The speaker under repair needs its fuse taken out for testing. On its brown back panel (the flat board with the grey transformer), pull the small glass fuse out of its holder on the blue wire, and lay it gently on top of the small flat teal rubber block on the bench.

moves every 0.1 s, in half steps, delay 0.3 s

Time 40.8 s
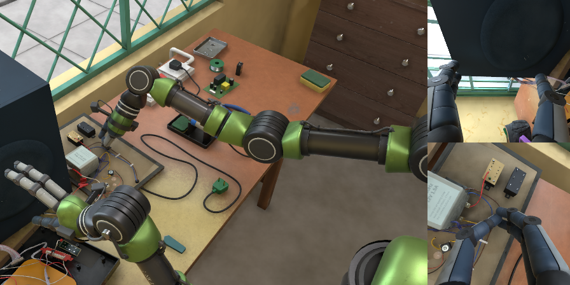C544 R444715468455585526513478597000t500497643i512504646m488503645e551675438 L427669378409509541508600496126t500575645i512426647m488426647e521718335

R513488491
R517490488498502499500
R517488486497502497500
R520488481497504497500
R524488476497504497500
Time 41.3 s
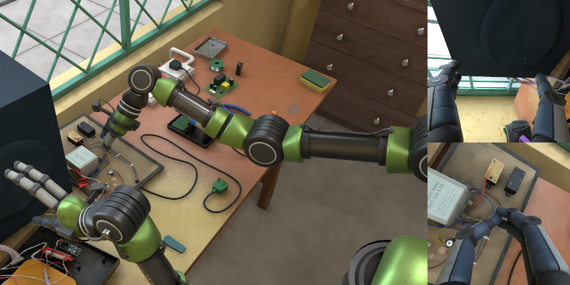C544 R445713466455585526514478597000t500497643i512504646m488503645e552678437 L427669378409509541508600496126t500575645i512426647m488426647e521718335

R529490471497504497500
R531490470495504496500
R535492468495506496500
R537490464494508495500
R542492458494508493500
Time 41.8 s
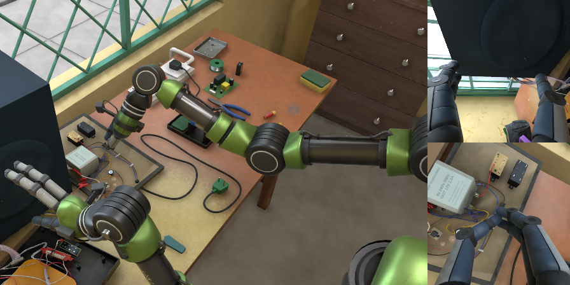C544 R450711462457587526516479597000t500497643i512504646m488503645e554683435 L427669378409509541508600496126t500575645i512426647m488426647e521718335

R545494455493508492500
R547494451493510492500
R549496448491510491500t500505498i500495498m500497498
R548494443491512491500t500503499i500497499m500498499
R547496442492512490500t500505498i500495498m500497498
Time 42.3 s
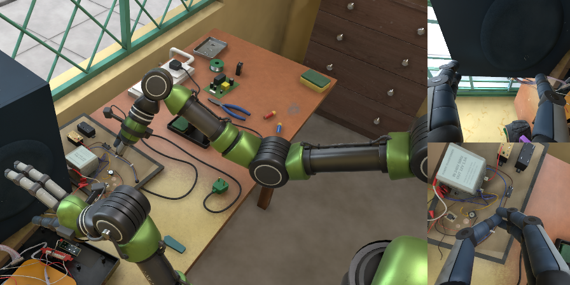C544 R458709454462590524520482596000t500497643i512504646m488503645e557691431 L427669378409509541508600496126t500575645i512426647m488426647e521718335

R548498439490512489500t500506497i500494498m500495498
R549498437490512489500t500505498i500495498m500496498
R550502435490514489500t500503499i500497499m500497499
R548502434490514489500
R548502434488514488500
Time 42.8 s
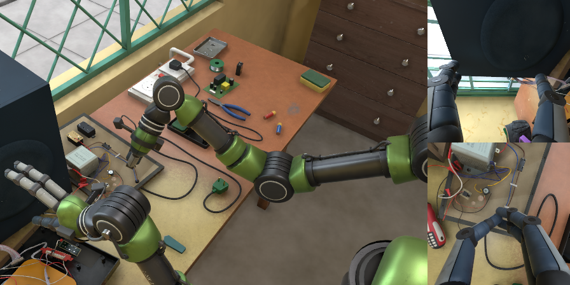C544 R468709442470593521527487595000t500497644i512504646m488503645e560699426 L427669378409509541508600496126t500575645i512426647m488426647e521718335

R547500436488512488500t500504498i500496498
R545502437488512488500
R542504438489512490500
R540506437489514490500
R539504441489512490500
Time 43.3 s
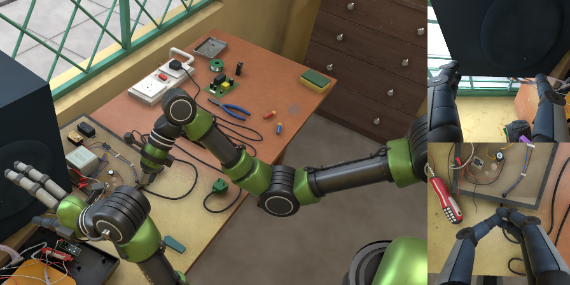C544 R478709427480597516536492593000t500497644i512504646m488502645e564705420 L427669378409509541508600496126t500575645i512426647m488426647e521718336

R535504444490512489500
R532504446492510490500
R528506449493510492500
R526506453493510492500
R522506457493510492500
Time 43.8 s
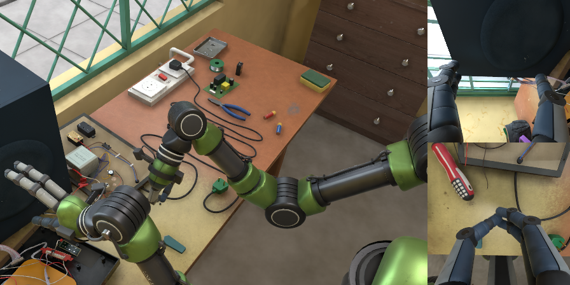C544 R487711414489599509544496590000t500497644i512504646m488502645e567709414 L427669378409509541508600496126t500575645i512426647m488426647e521718336

R519506460493508492500
R516506466494506495500
R515504467495506496500
R513504471495506496500
R513504473
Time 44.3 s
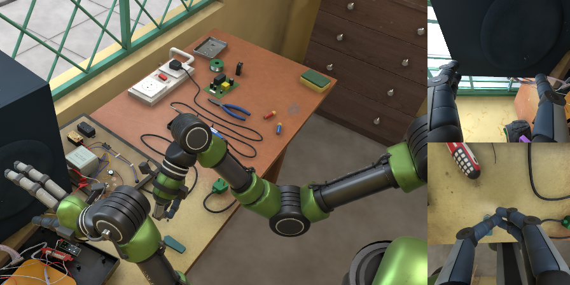C544 R492712404496600505550498586000t500497644i512504646m488502645e569712410 L427669378409509541508600496126t500575645i512426647m488426647e521718336

R510504478496504498500
R509504480496502498500
R509502485
R508502488498502499500
R507502490
